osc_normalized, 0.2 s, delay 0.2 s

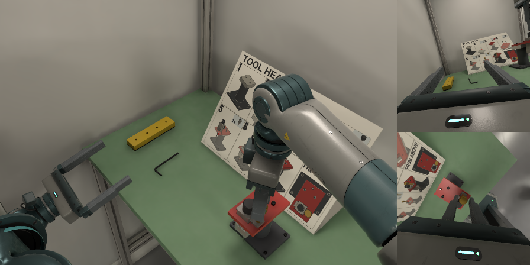R 465 -309 196, -1 0 -100, -97 -25 1, 34. L 421 87 98, 93 -28 23, -27 -96 -10, 128. Base. Camera 58 -461 788, 58 44 -69, 60 -80 0

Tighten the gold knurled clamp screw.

[0.000, 0.001, 0.001, 0.005, -0.002, 0.672, 0.47, 0.000, 0.000, 0.000, 0.000, 0.000, 0.000, -1.00, 0.000, 0.000, 0.000]
